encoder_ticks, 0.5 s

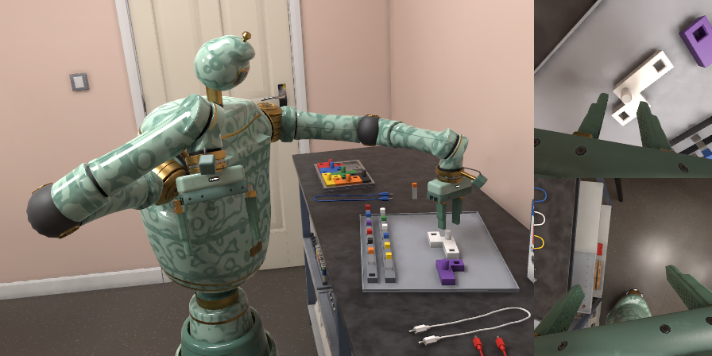R joints 158 83 -116 125 -139 143 -160, 368 -422 300, 23 -20 -95, -62 -78 1, 110. L joints 86 35 -77 69 115 -112 37, 599 262 72, 0 -1 -100, -53 -85 0, 40. Torso joints 307. Base. Camera 887 -1104 702, -49 80 -33, 86 49 -9
3845,2991,729,3465,462,3672,233,110,3029,2444,1176,2834,3360,772,2472,40,307,0,0,2048

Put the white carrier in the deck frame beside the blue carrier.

3845,2990,729,3465,463,3672,233,110,3001,2428,1178,2816,3323,806,2451,40,307,0,0,2048
